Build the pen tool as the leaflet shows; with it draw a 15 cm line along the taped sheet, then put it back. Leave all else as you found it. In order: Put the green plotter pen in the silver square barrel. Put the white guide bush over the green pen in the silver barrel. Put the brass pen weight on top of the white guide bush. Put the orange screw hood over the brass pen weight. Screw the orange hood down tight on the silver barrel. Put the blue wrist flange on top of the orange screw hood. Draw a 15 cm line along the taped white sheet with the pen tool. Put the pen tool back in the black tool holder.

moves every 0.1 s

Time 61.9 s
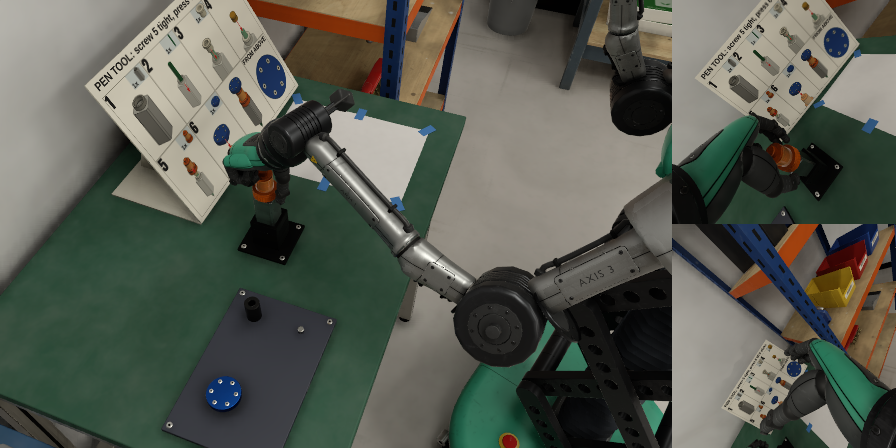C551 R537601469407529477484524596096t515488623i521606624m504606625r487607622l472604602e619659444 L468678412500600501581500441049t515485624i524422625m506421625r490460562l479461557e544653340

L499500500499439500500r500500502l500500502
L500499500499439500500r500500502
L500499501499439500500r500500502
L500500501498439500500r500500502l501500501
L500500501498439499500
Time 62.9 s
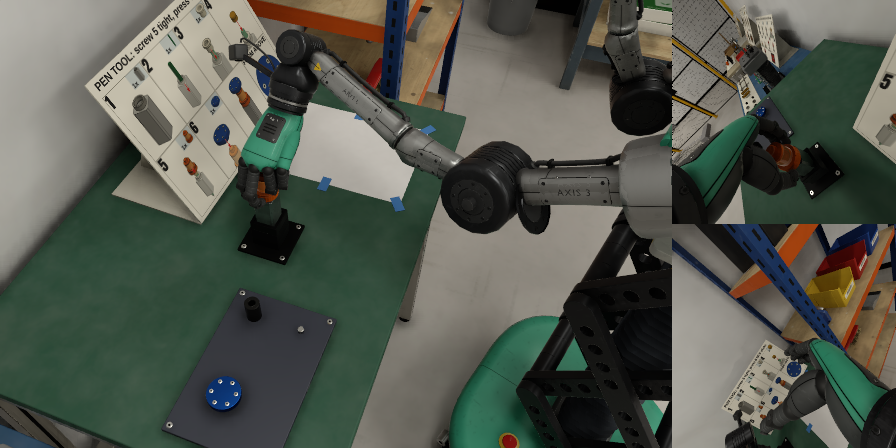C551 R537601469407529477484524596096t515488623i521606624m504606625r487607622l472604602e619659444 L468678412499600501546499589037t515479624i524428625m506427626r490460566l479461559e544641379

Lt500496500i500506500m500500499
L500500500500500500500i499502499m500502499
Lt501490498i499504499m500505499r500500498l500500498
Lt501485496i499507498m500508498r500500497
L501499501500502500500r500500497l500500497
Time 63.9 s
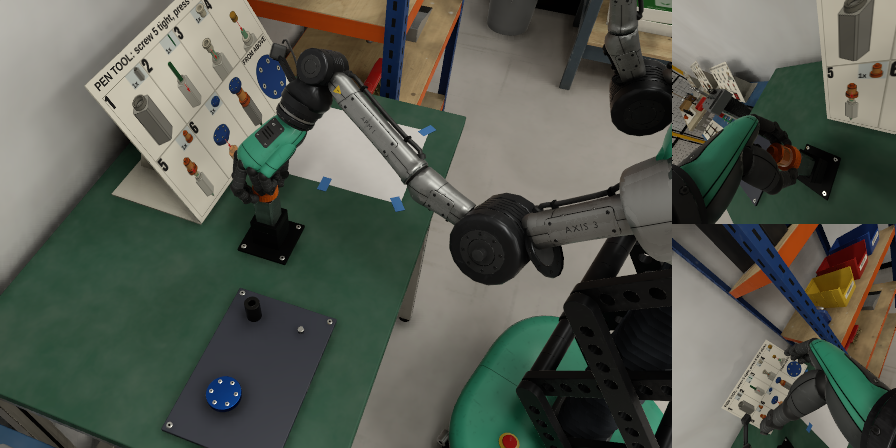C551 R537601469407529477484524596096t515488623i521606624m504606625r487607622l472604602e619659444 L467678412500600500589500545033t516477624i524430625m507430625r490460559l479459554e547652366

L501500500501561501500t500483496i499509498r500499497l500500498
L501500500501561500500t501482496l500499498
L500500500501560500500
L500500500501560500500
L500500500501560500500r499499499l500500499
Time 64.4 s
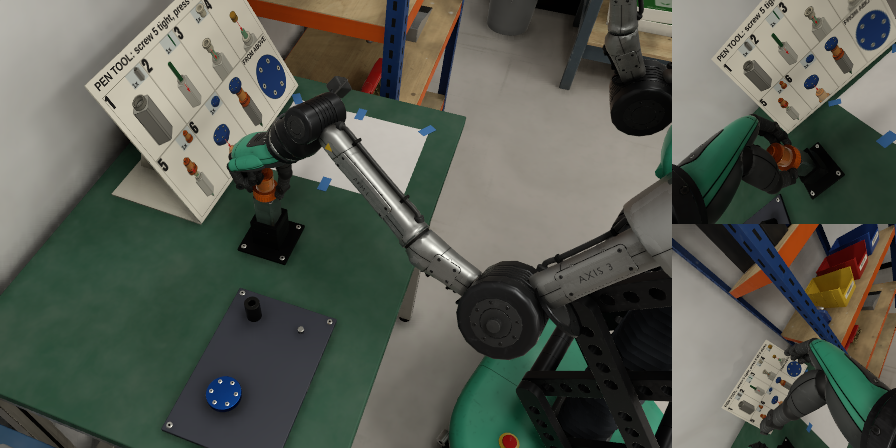C551 R537601469407529477484524596096t515488623i521606624m504606625r487607622l472604602e619659444 L468678412499600499583500444033t515477624i524430625m506430625r490459557l478458552e546654342

L500500499501560499500
L499500499501560499500
L499500500501560499500
L499500500501559499500t500487497i499507499m500507498r500499500
L500500500502550499500t500495499i500502499m500502499
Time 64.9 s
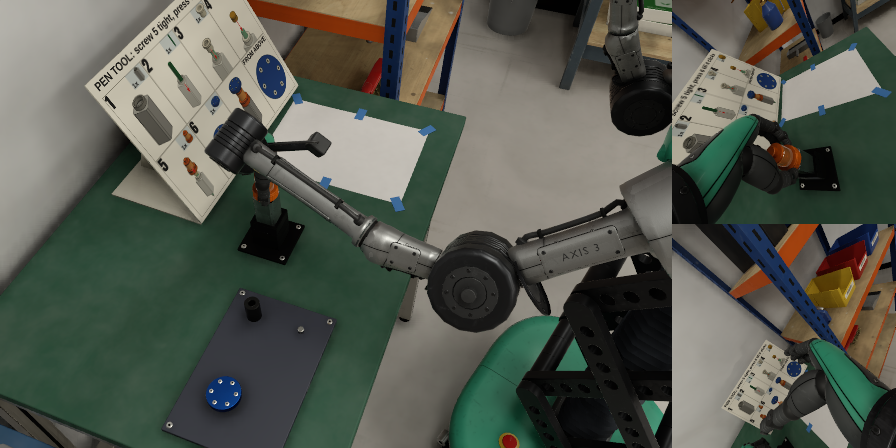C551 R537601469407529477484524596096t515488623i521606624m504606625r487607622l472604602e619659444 L468679412499600500495499400033t516478624i524430625m506430625r490458556l478459551e535642344

L500499500502536500500t500501500i500499500m500499500r500501500
L500499500501509500500i500499500m500498500r500501500
L500500500500482500500t499501500i500498500m500498500
L501501499499459499500t499501500i500497500m500497500
L501500499500447499500t500505500i500494500m500495500r500500501l500501501
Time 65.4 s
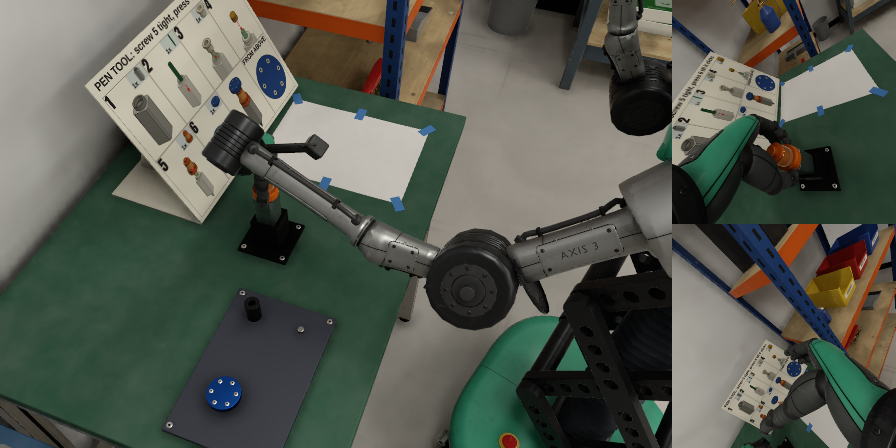C551 R537601469407529477484524596096t515488623i521606624m504606625r487607622l472604602e619659444 L468679412500600500511500401039t515480625i524427625m506426625r490458556l478459551e535642344

L501499500500441500500t500506500i500494500m500495500r500502503l501502503e524529474
L501499501500440500500t500504500r500501506l501502505
L501499502500440500500i499498500r500501504
L500499502500440501500r500500503
L500500501500439501500r500500502l500500502
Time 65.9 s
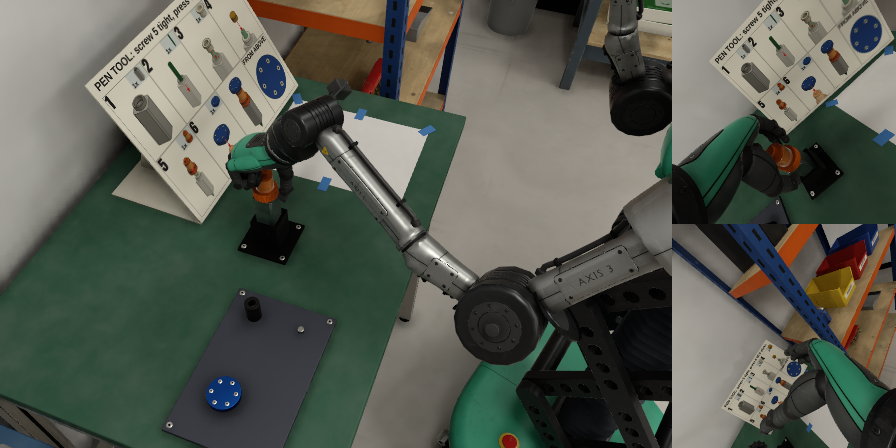C551 R537601469407529477484524596096t515488623i521606624m504606625r487607622l472604602e619659444 L468678412500600501587500450049t515485625i524422625m506422625r490460562l479461556e544653340

L500500500499439500500r500500502
L499499500499439499500r500500502l500500502
L499499501498439499500r500500502
L500500501498439500500r500500502l501500502
L501500501498441500500t500497500i500503500m500503500r500500502
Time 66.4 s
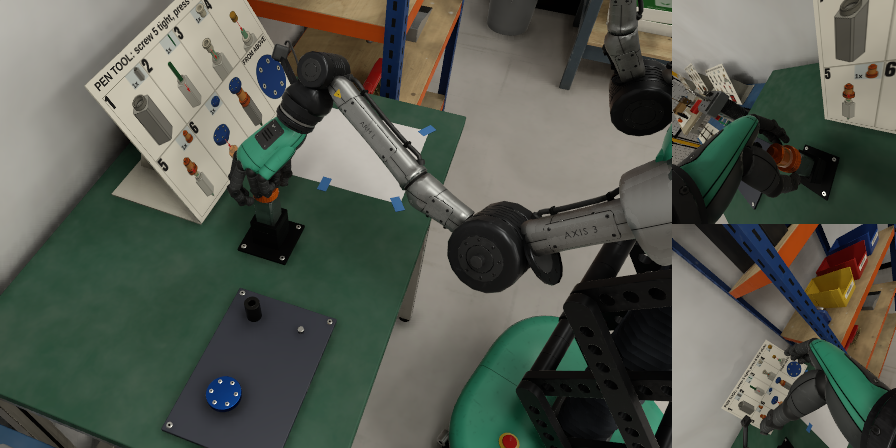C551 R537601469407529477484524596096t515488623i521606624m504606625r487607622l472604602e619659444 L467679412500600502586499551049t515485625i523422625m506422625r490460565l479461559e546652363

L501499501498450500500t500495500i500505500m500505500
L501498501498462499500t500495500i500505500m500505500
L502499500499478499500t500495500i500505500m500505500
Lt500495500i500505500m500505500
Lt500495500i500505500m501500500
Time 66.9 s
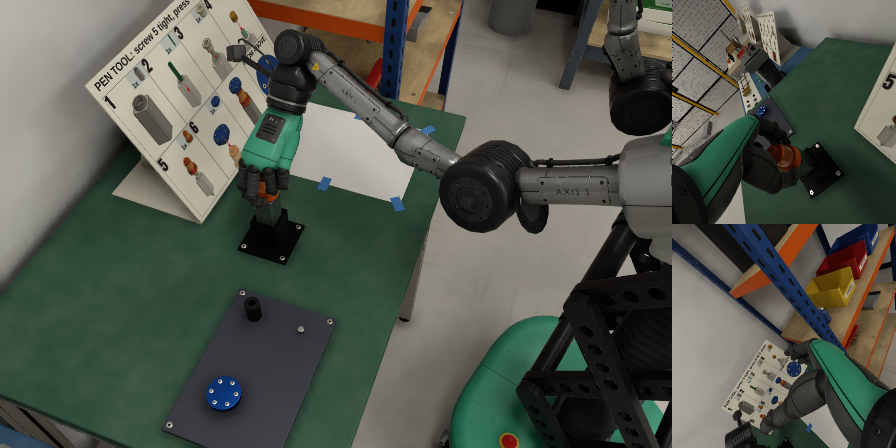C551 R537601469407529477484524596096t515488623i521606624m504606625r487607622l472604602e619659444 L468679412500600501545499589036t515479625i524428626m506429626r490460566l479461560e543641378

Lt500498499i500501499m500501499
Lt500491498i500504499m500505498r500500498l500500498
L500499501499503500500t501485496i499507498m500508497r500500497l500500497
L500499500499514500500t501483496i499509498m500509497r500500497
L499499499500528500500i499509498r500500497l501499497
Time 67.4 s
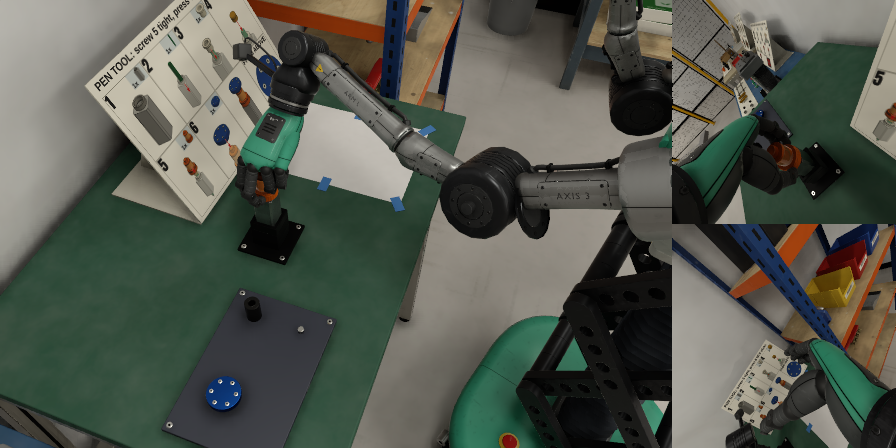C551 R537601469407529477484524596096t515488623i521606624m504606625r487607622l472604602e619659444 L467679413500600500552500586033t516477624i524429625m506430625r490460563l479461557e544643377

L500499498500544500500m500508498r500500497
L500499499500554500500r500500497l501499498e506529448
L500500499500559500500r500500497l500500498
L500499500501561500500
L500499500501561500500r500499497l500500498
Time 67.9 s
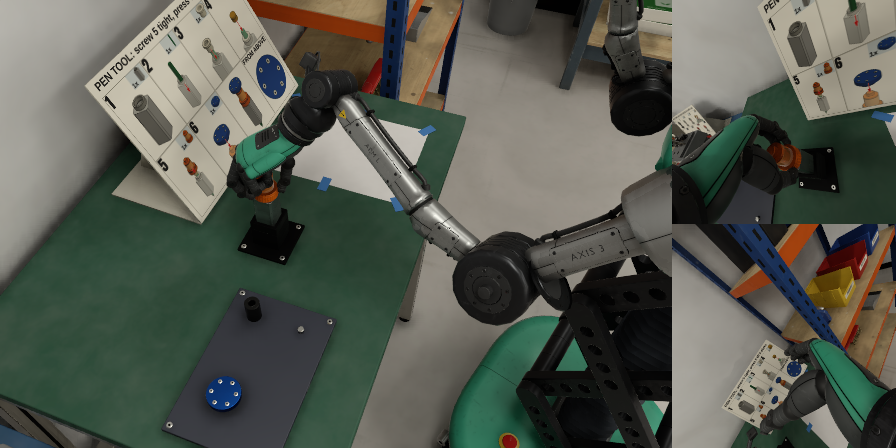C551 R537601469407529477484524596096t515488623i521606624m504606625r487607622l472604602e619659444 L468679412500600499600500502033t516477624i524429625m506430625r490460559l479460553e546655354

L500499500501561500500
L500499500501560500500
L500499500502560500500r500499499l500499499
L500500500502560500500
L499500499502560499500
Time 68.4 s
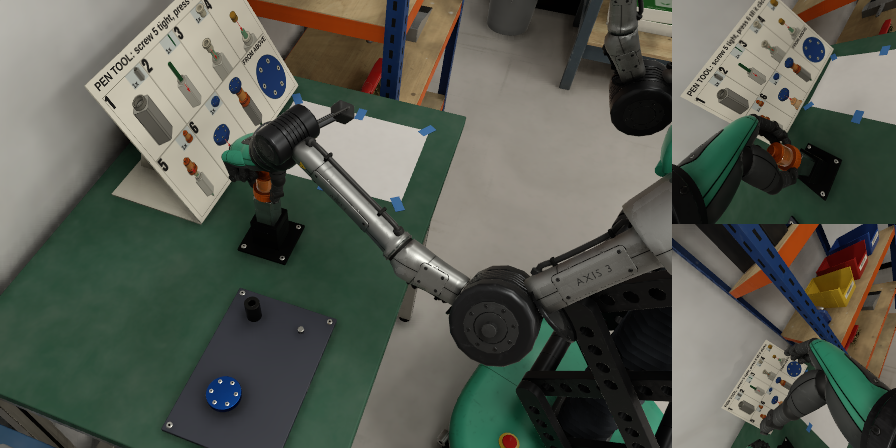C551 R537601469407529477484524596096t515488623i521606624m504606625r487607622l472604602e619659444 L468679412499600499551500414033t516477624i524429625m506430625r490459557l478459552e542650338

L499500500501560499500r499499499l500499499
L499500500501558499500t500489498i499506499m500505499
L500499501502549499500t500497500i500502500m500502500r501500500l500501500
L501499501502534500500t500501500i500499500m500499500r501501501l500501501
L501499500501507500500t500501500i500499500m500498500
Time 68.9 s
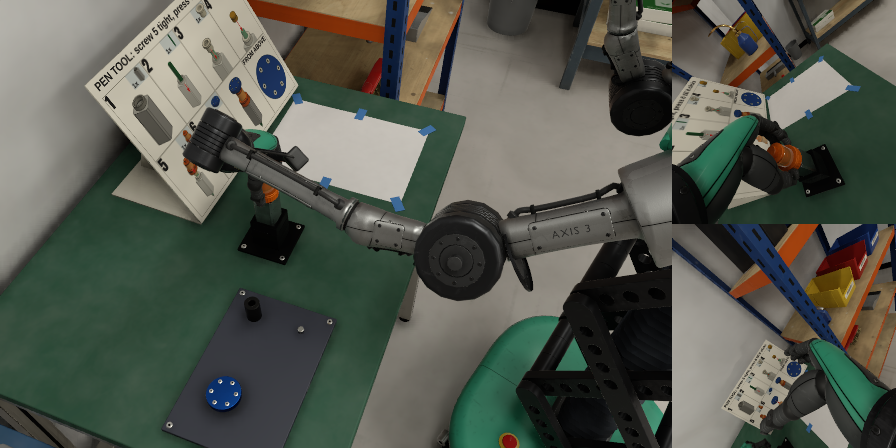C551 R537601469407529477484524596096t515488623i521606624m504606625r487607622l472604602e619659444 L467679412499600501476501403035t516479625i524429625m506430625r491459557l478459551e531636350

L500500499500480500500t500501500i500497500m500497500
L500500499499457500500t500501500i500497500m500497500
L501500499499445500500t500505500i500495500m500494500r500500502l501500501
L501499500500441500500t499505500r499501502l501501504
L501499501501440500500t499503500i500497500r499500504l500501503
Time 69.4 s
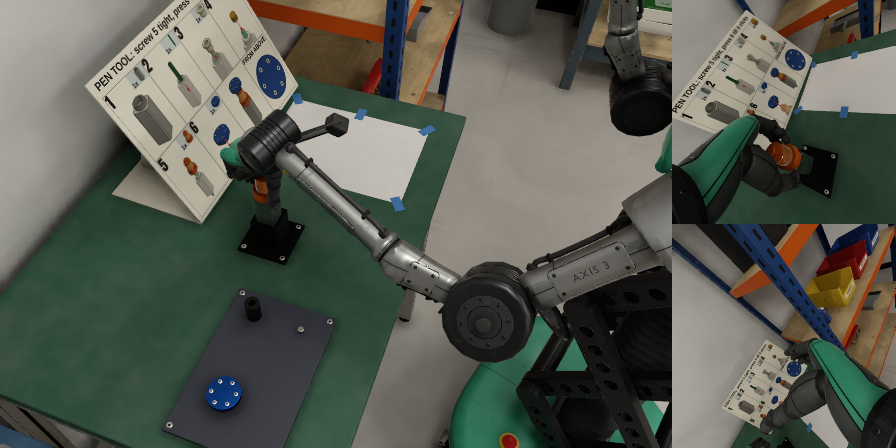C551 R537601469407529477484524596096t515488623i521606624m504606625r487607622l472604602e619659444 L468679412500600500552500414047t516484625i524423625m506423625r490460559l479460554e539647338

L500499502501440501500r499501504e518520503
L500500502500440501500m500499500l501502503
L500499501499439500500r500500502
L500500500499439500500r500500502
L500499501499439500500r500500502l500500501
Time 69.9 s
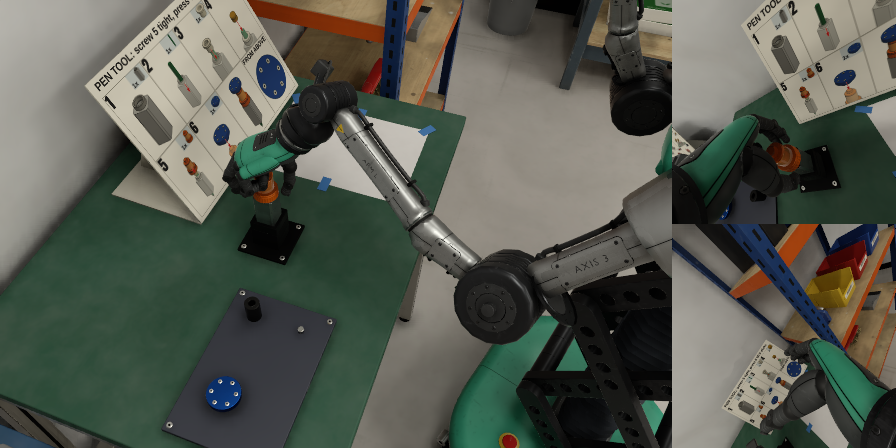C551 R537601469407529477484524596096t515488623i521606624m504606625r487607622l472604602e619659444 L468679412500600502600500502048t515484624i524422625m506421625r490460564l479462558e546655347

L499499501498439500500r500500502
L500499501498439500500r500500502l500499501
L500499501498442500500t500496500i499503500m500503500l500499502
L501499500498451499500t500495500i499505500m500505500
L501499500498464499500t500495500m500505500
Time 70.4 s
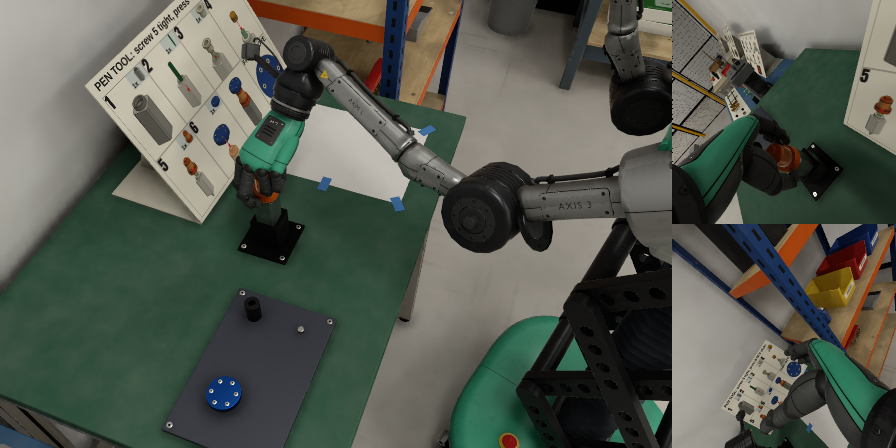C551 R537601469407529477484524596096t515488623i521606624m504606625r487607622l472604602e619659444 L467679412500600501556499583041t515481625i523426625m506425625r490460566l478461560e544645373

L502499500499480500500t500495500i500504500m500505500
Lt500496500i500504500m500505500
Lt500496500i500504500m500502500
Lt500497499i500501500
Lt500490497i500503499m500504498r500499498l500500498
L500500500500508499500t501483495i499507498m500508497r500500497l501500497
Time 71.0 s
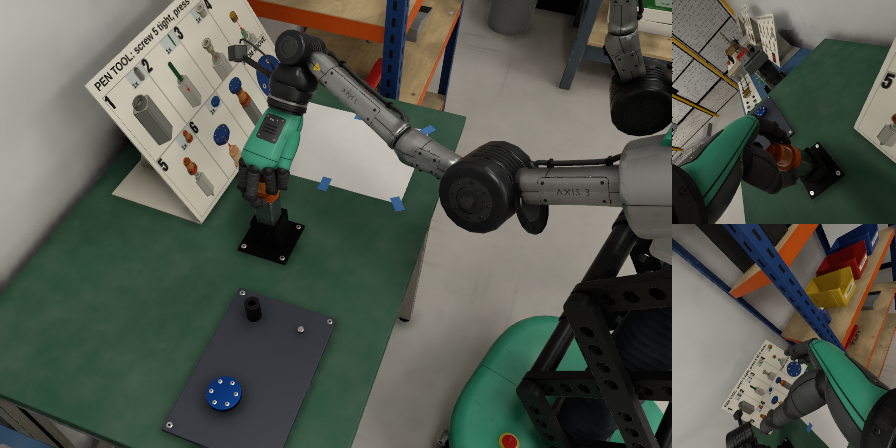C551 R537601469407529477484524596096t515488623i521606624m504606625r487607622l472604602e619659444 L468679412499600500546500589035t516477624i524428625m506428625r490460566l478461559e543641378

L499500499500521499500t501479495i499510498m500510497r500500497
L499499498500538500500t501481495m500510497r500500497l501499497e504527463
L500499499500552500500t501480495i499510498m500511497r500500497
L500500499500560500500r500500497l501500498
L500500499501563500500r500500497l500500498
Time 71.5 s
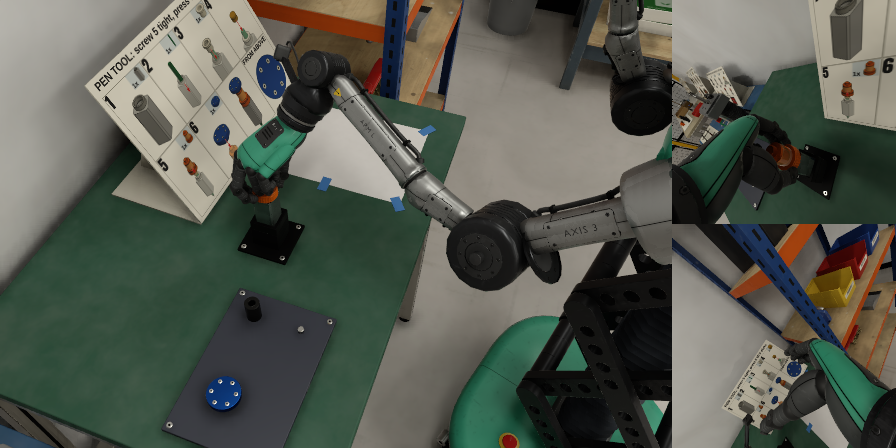C551 R537601469407529477484524596096t515488623i521606624m504606625r487607622l472604602e619659444 L467679412500600500587500550033t516476624i524429625m506429625r490460561l479460555e545652360

L500500499501563500500e500508444
L500500500501563500500t500480495r500499497l500500498
L500500500501563500500
L500500499501563500500l500499498
L499500499502563500500
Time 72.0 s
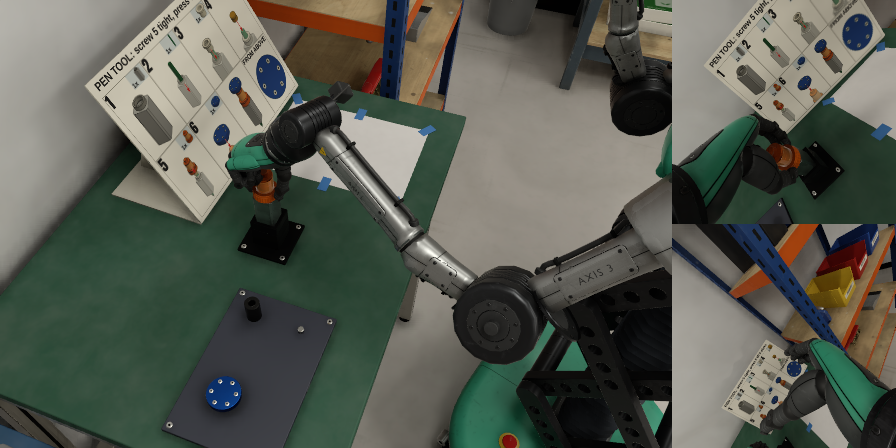C551 R537601469407529477484524596096t515488623i521606624m504606625r487607622l472604602e619659444 L468679412500600498584499445033t516477624i524430625m506429625r490459557l479460552e543651338

L499500500502562500500r500499499
L499500500501562499500
L499500500501563499500
L500499501502553499500t495479494m500508497r499498499l500499499
L500500500500500500500t492480494i500512497
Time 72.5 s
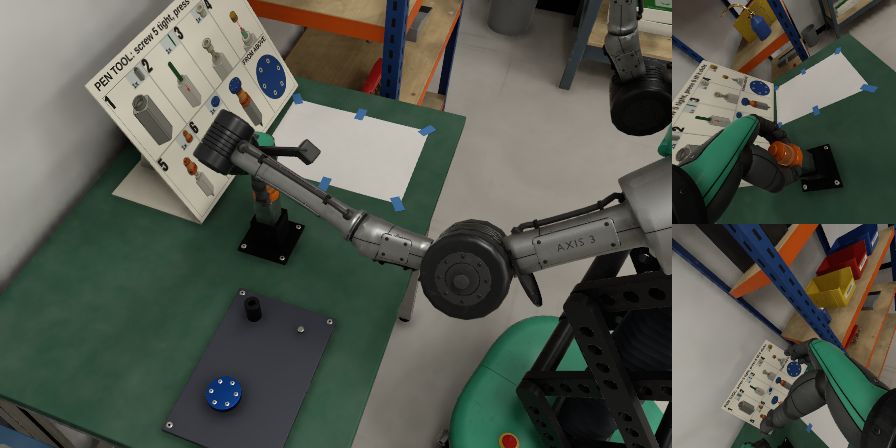C551 R537601469407529477484524596096t515488623i521606624m504606625r487607622l472604602e619659444 L467679412499600500485500401031t523476624i523428625m505432624r490458556l478459551e532637348

hold
Lt490480494m501505498
hold
L499500501
hold
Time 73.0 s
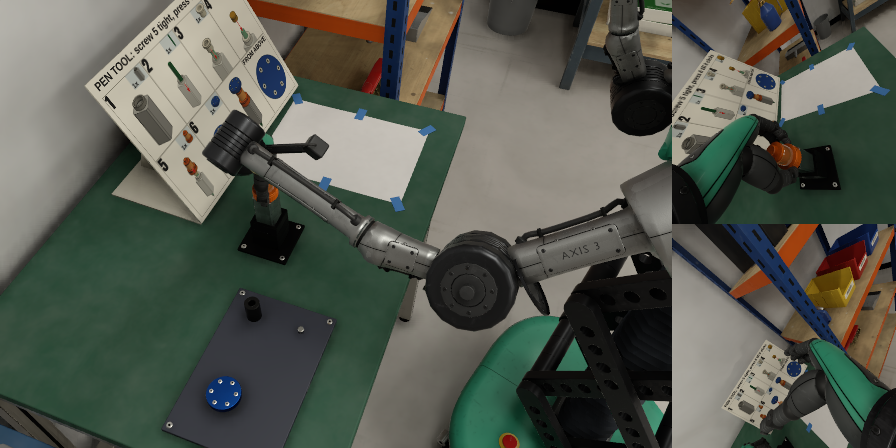C551 R537601469407529477484524596096t515488623i521606624m504606625r487607622l472604602e619659444 L467679412499600499503499400032t517476624i524429625m506430624r490457556l478458551e534641343

hold
Lt496482495i498509498
Lt498492498i499504499m500503499
Lt500501500i501500500m500499500
Lt500501500i500499500
Lt499501500i500499500m500498500
Lt499501500i500498500m500498500
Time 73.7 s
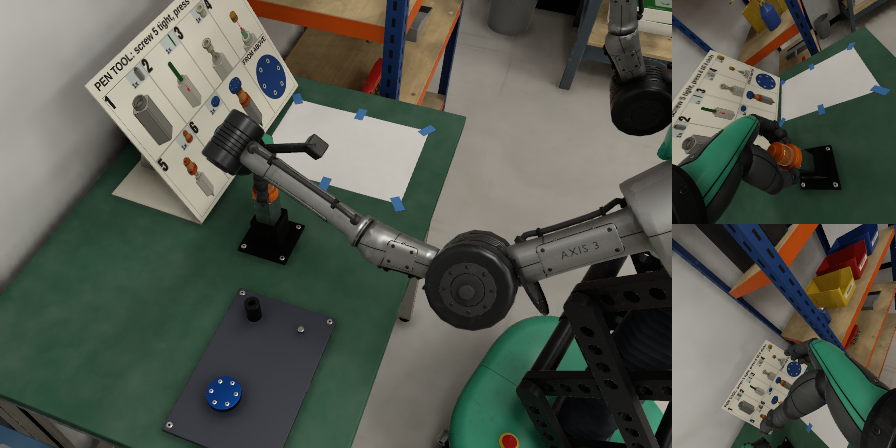C551 R537601469407529477484524596096t515488623i521606624m504606625r487607622l472604602e619659444 L467679412499600499502499400036t518478624i525427625m505429625r490457556l478458551e534641344

Lt499503500i500496500m500496500
Lt498509500i500492500m500493500r500502504l500502504
Lt498508500i499495500m501493500r500501504l500501503
Lt499505500r500502507l501502505
Lm501498501r500501504l501501503
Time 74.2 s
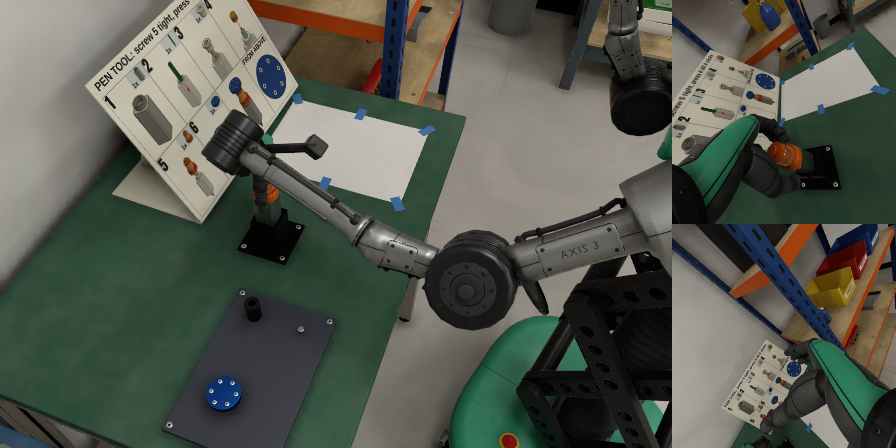C551 R537601469407529477484524596096t515488623i521606624m504606625r487607622l472604602e619659444 L467679412499600499502499400052t515487624i524420625m506420625r490459560l478460554e534641344

Lr500500503
L500499500r500500502l500500502
L500489500r500501503
L500474500t500501500i500499500m500499500r500500502l500500502
L500458496t500506500i500493500m500493500r500500502
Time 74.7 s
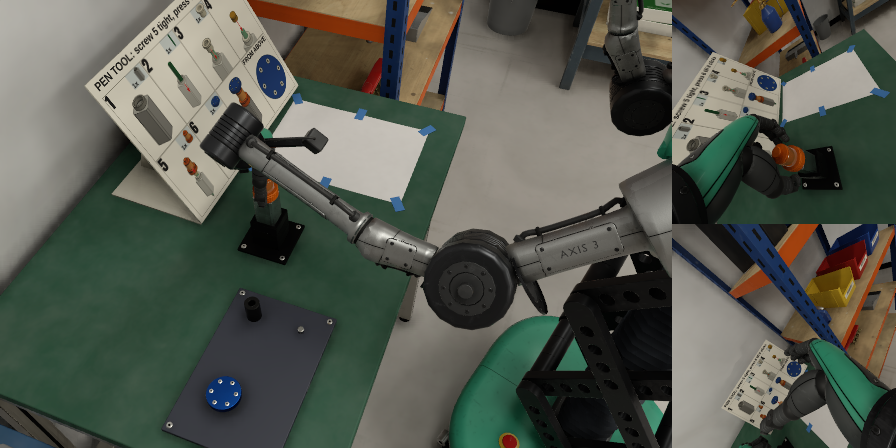C551 R537601469407529477484524596096t515488623i521606624m504606625r487607622l472604602e619659444 L467675412499600499502499400053t515487624i524420625m507420626r490460565l478461558e533639343

L499449490t500509500i500491500m500491500l501500501
L497455480500491500500l501500501
L496470471500479500500
L496488465500471499500
L495496463500468499500
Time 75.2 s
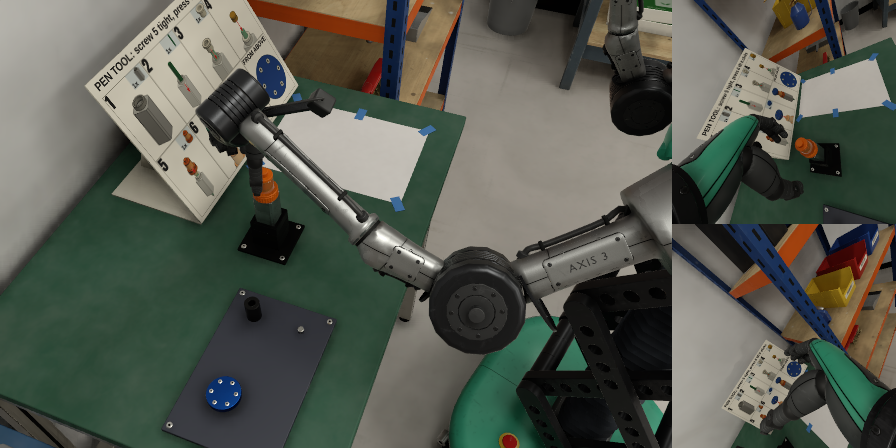C551 R537601469407529477484524596096t515488623i521606624m504606625r487607622l472604602e619659444 L466657401499600499526499403070t515496624i524411625m507411626r490459566l479461559e533637333

L494499464500467500500
L494500464500467500500
L495501465500467500500
L495502464500467500500
L495504465500467500500e514506482
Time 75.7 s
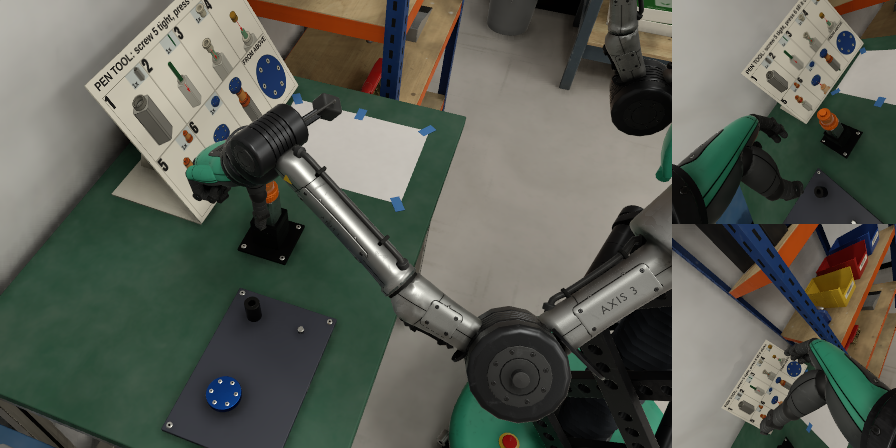C551 R537601469407529477484524596096t515488623i521606624m504606625r487607622l472604602e619659444 L463657383499600499575500433070t515496624i524411625m507411626r490459566l479461559e541640317

L495507465500466500500
L495510466499466499500
L495512466499467499500
L495514467499467500500
L496517468500467500500
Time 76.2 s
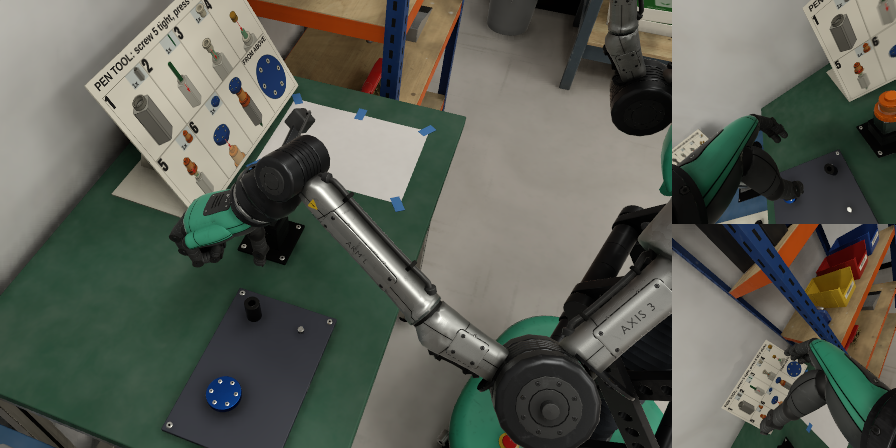C551 R537601469407529477484524596096t515488623i521606624m504606625r487607622l472604602e619659444 L460662366500600500599500486070t515496624i524411625m507411626r490459566l479461559e547643312

L496518469500467500500
L496518469500466499500
L495518469499466499500
L495519469499467499500
L496523470499468500500
